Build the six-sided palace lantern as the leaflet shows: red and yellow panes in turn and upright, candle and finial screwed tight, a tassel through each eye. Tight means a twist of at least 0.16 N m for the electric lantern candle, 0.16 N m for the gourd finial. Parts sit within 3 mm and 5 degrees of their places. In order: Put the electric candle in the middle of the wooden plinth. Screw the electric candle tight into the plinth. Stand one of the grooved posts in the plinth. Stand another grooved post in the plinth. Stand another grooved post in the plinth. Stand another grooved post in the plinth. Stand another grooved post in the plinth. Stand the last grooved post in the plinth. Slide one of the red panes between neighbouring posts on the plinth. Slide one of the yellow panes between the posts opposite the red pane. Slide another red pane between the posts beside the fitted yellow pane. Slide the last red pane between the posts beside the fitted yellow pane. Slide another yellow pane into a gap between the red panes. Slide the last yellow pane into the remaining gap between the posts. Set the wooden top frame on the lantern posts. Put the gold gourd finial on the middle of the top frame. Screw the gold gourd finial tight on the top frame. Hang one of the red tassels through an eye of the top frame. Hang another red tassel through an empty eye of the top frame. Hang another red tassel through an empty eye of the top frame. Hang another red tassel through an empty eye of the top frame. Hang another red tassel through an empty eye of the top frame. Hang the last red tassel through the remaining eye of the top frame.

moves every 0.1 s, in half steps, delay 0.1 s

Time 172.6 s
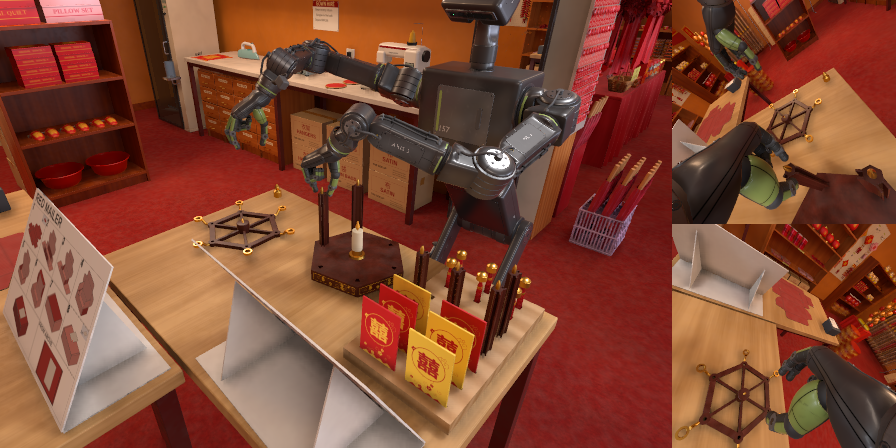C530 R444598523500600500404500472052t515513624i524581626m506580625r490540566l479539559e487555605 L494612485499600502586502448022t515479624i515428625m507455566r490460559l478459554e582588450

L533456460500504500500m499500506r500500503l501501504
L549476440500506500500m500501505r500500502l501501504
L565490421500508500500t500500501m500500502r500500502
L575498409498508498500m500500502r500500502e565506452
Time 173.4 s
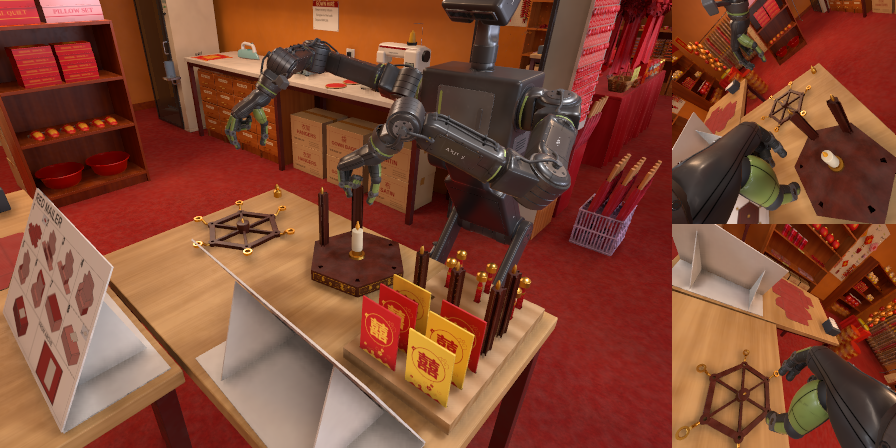C530 R444598523500600500404500472052t515513624i524581626m506580625r490540566l479539559e487555606 L519606452498600501579502439024t515480625i515426625m506456574r490460566l479461559e606588433

L578498403500510498500
L578498403500510498500
L578500407498510498500
L573502410498510500500
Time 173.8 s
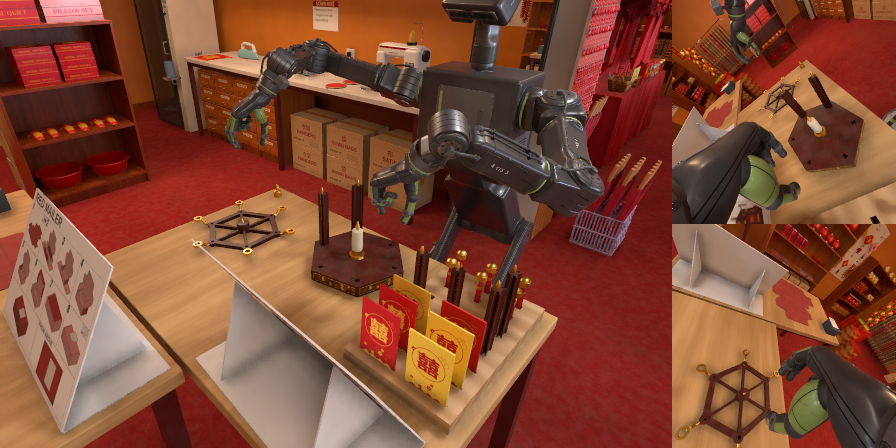C530 R444598523500600500404500472052t515513624i524581626m506580625r490540566l479539559e487555606 L536606431499600501575501434024t515480625i515426625m506457574r490460566l479461559e618588429

L559514430500508500500
L540532453
L523550474e519512498
L512560490e514520501
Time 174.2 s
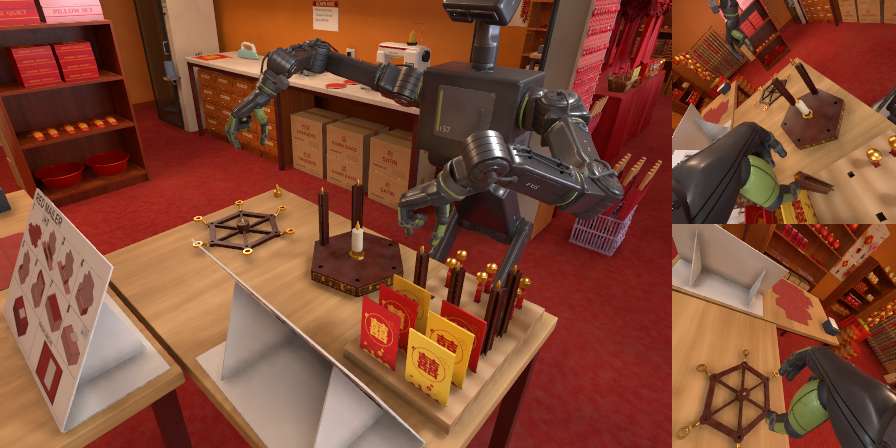C530 R444598523500600500404500472052t515513624i524581626m506580625r490540566l479539559e487555606 L545613420499600501572502431024t515480625i515426625m506457574r490460566l479461559e624590428

L504556499498502500500
L502544500
L502524502500500500500
hold
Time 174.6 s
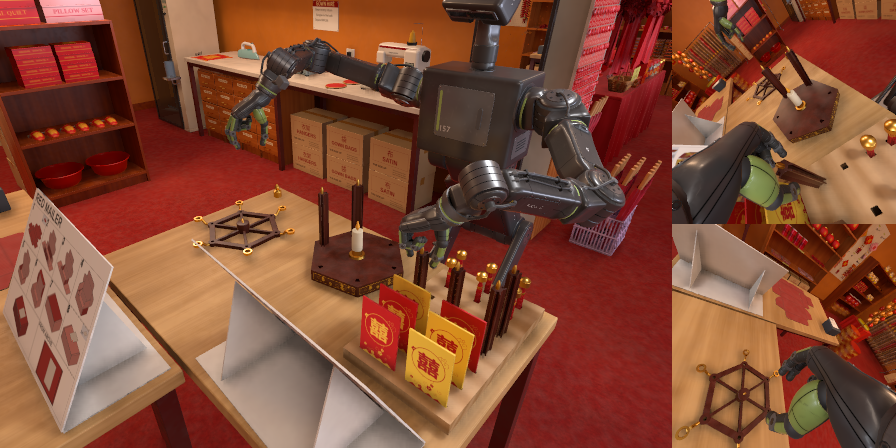C530 R444598523500600500404500472052t515513624i524581626m506580625r490540566l479539559e487555606 L545622420499600501572501430024t515480625i515426625m506457574r490460566l479461559e626594428

hold
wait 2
Lt500493500i500506500
L502500500t500487500i500512500
Lt500487500i500512500
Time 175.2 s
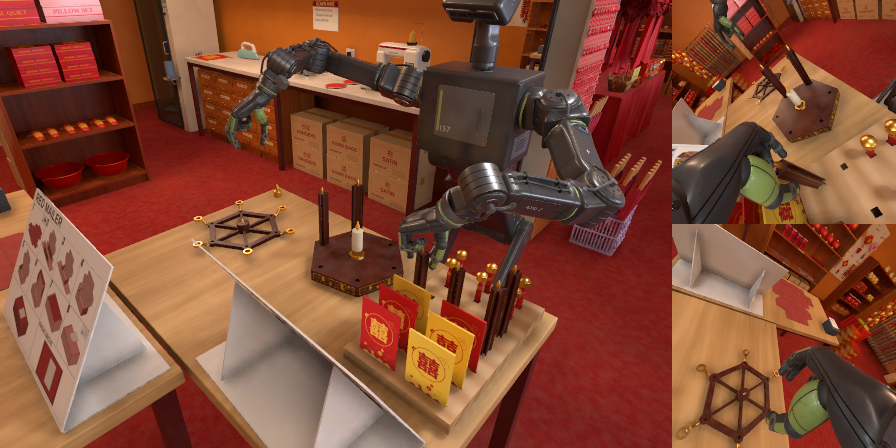C530 R444598523500600500404500472052t515513624i524581626m506580625r490540566l479539559e487555606 L545622420499600501572501431015t515474625i515431626m506457574r490460566l479461559e626595429

L502498500i501510500
L504494501t501495499i501505499
L504488501t501490497i502509497m500500497r500500497l501499498
L502468500t501485495i502513495
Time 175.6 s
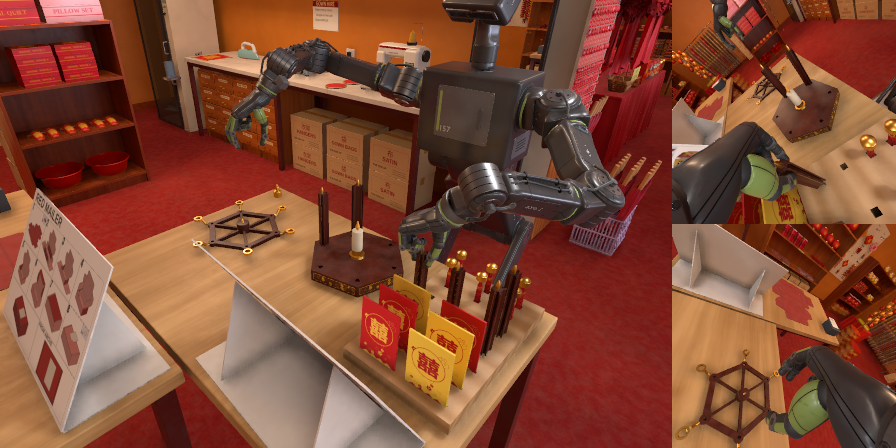C530 R444598523500600500404500472052t515513624i524581626m506580625r490540566l479539559e487555606 L545622420499600501572501431005t515467625i516438625m506457573r490460565l479461559e626594428

L502446500m500500497r500500497l501500497
L500432502t501485495i502514495m500500497r500500497l501500498
L495436505500496500500m500500497l500500498
L483456515500486500500t502486495m500500497r500500497l500500498
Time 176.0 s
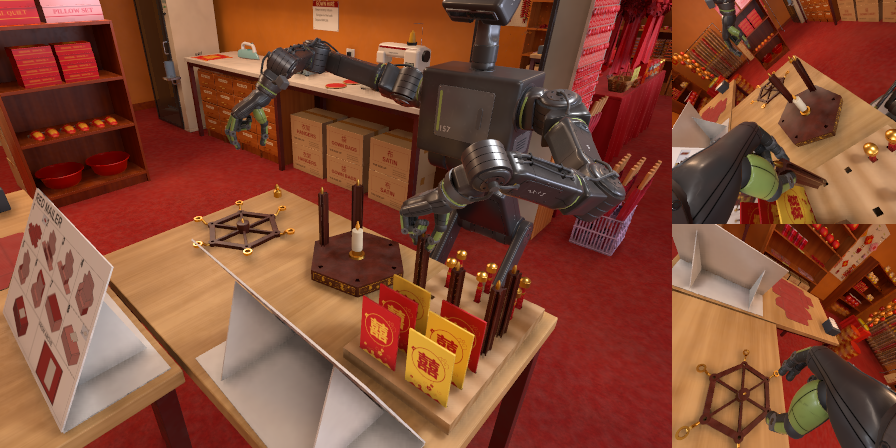C530 R444598523500600500404500472052t515513624i524581626m506580625r490540566l479539559e487555606 L544609420499600501573501431004t515466624i516438625m506456569r490460561l479461556e623589428

L470478527500476500500
L454492538500466500500m500500497r500499497l500499498
L437496551500454500500e479500504
L420498562500444500500m500500497r500499498l500499498e468500508
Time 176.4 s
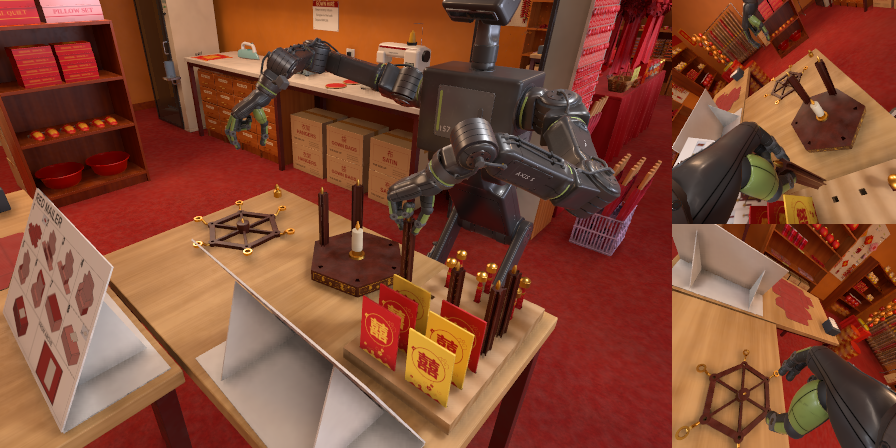C530 R444598523500600500404500472052t515513624i524581626m506580625r490540566l479539559e487555606 L534607428500600501587500451004t515466624i516439625m507456566r490459558l478460553e620589428

L408496572500436502500e453492511
L403496577500432502500m500499498r500499498l500499498e433490519
L401496576500430502500
L406496573500432502500
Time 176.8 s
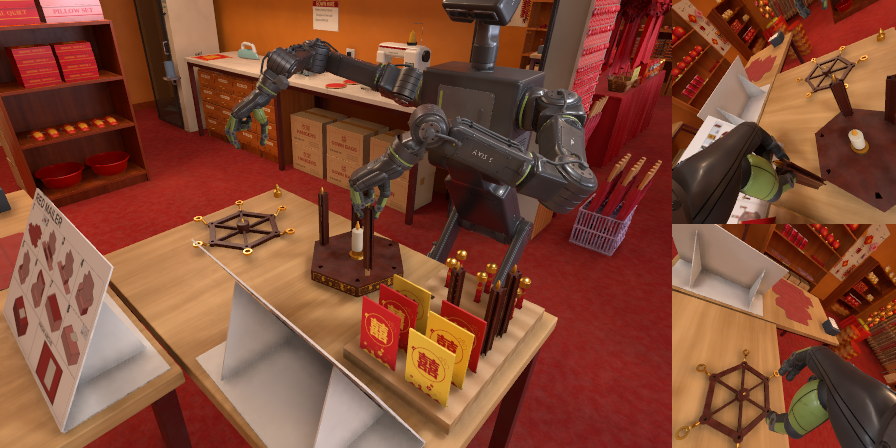C530 R444598523500600500404500472052t515513624i524581626m506580625r490540566l479539559e487555606 L517607441500600501600500491004t515466624i516439625m507456564r490458557l478459552e612587431

L411496570498436502500
L425496559498446502500
L439498549500454502500
L459504533500466500500
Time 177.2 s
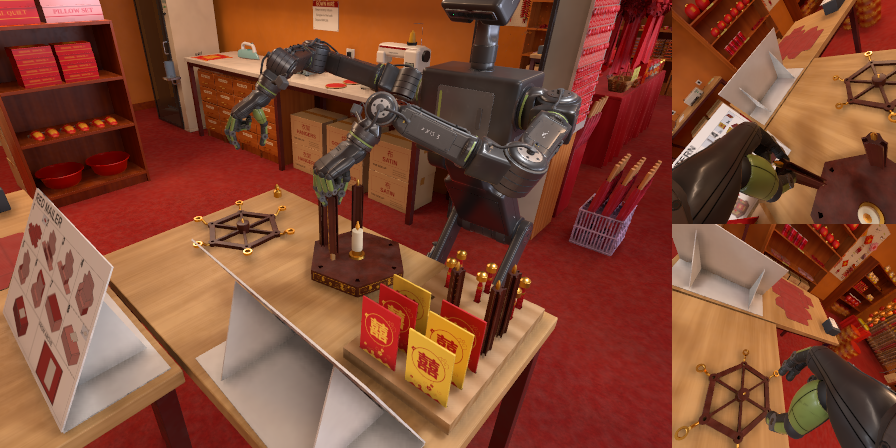C530 R444599523500600500404500472052t515513624i524581626m506580625r490540566l479539559e487555606 L497607456500600501593500538004t515466624i516439625m507455563r490458556l478458551e589583443

L473510521498478500500
L488526510498488502500
L497536505
L504528503e502512500
